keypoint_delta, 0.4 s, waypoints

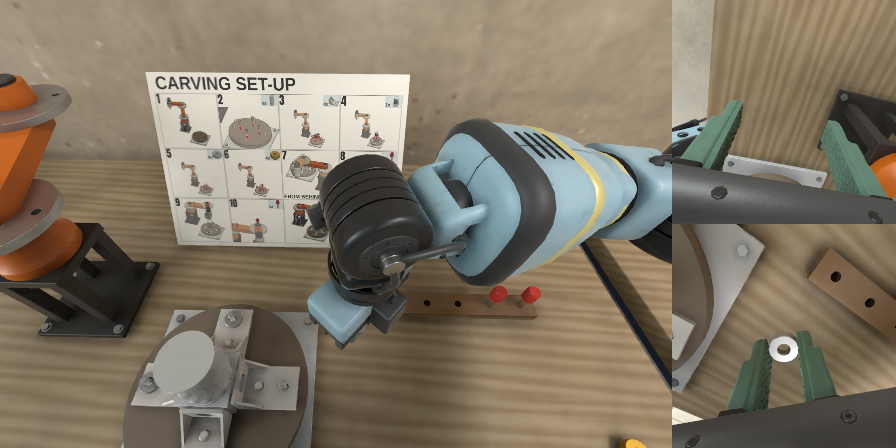R 27 373 145, 0 100 0, 70 0 72, 23. L -480 261 51, -1 100 1, 2 -1 100, 68. Base. Head 0 50. Camera 468, 0 77 64, 100 0 0

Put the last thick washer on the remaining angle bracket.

R424499445519501511479501486 L500500500500500500500500500 E501500
